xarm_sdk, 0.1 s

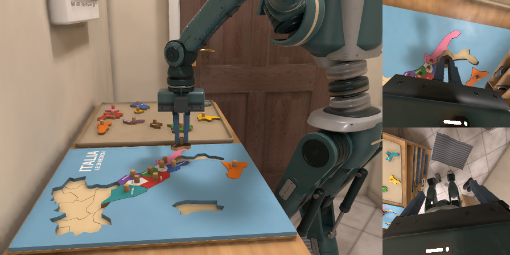R 331 -120 331, 0 0 -100, 0 -100 0, 110. L 74 552 72, 0 1 -100, -57 -82 0, 10. Base. Camera -607 1014 375, 77 -55 -32, -59 -81 0
right.set_servo_cartesian([330.9, -120.1, 331.5, -180.0, 0.0, 0.0])
right.set_gripper_position(850)
left.set_servo_cartesian([74.3, 552.1, 71.9, -179.8, 0.3, -34.7])
left.set_gripper_position(81)
base.move(0.0, 0.0, 0.0)

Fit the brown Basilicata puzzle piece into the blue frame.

right.set_servo_cartesian([331.4, -119.9, 331.3, -180.0, 0.0, 0.0])
left.set_servo_cartesian([72.9, 552.0, 60.4, -179.9, 0.5, -34.7])
left.set_gripper_position(1)
base.move(-0.1, 0.0, 0.0)
